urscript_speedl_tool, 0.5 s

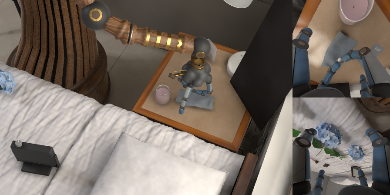R -786 1232 1240, 2 91 -42, 90 -20 -39, 195, tips 0 -110 179, 109 0 179, 0 109 179, -109 0 179. L 192 1461 1113, 0 100 1, -86 -1 51, 15, tips 0 17 163, 121 0 174, 0 -18 162, -121 0 175. Camera 1507, -1 80 60, 100 1 0

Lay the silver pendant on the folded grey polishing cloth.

speedl(in_tool([0.000, 0.000, 0.000, 0.00, 0.00, 0.00]), a=5) # right
rq_move(0) # right
set_thumb([0.000, 0.000, 0.000]) # right
set_index([0.000, 0.000, 0.000]) # right
set_middle([0.000, 0.000, 0.000]) # right
set_ring([0.000, 0.000, 0.000]) # right
speedl(in_tool([0.006, -0.002, 0.051, 0.00, 0.00, 0.00]), a=5) # left
rq_move(255) # left
set_thumb([0.000, 0.000, 0.000]) # left
set_index([0.000, 0.000, 0.000]) # left
set_middle([0.000, 0.000, 0.000]) # left
set_ring([0.000, 0.000, 0.000]) # left
